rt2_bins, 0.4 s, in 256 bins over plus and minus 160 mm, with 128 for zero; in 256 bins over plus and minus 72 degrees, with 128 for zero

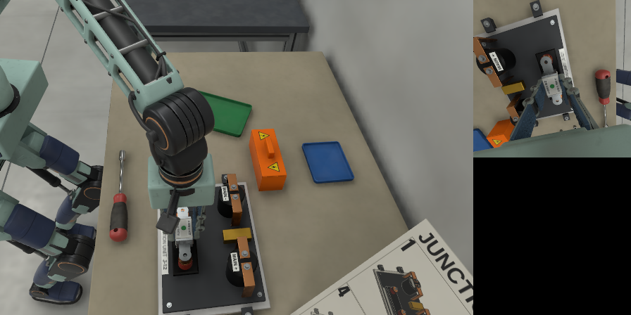R 513 -303 72, 0 0 -100, -99 -14 0, 31. Camera 555 -620 674, 7 63 -77, 100 0 9

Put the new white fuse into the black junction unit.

0 128 128 123 128 128 128 255
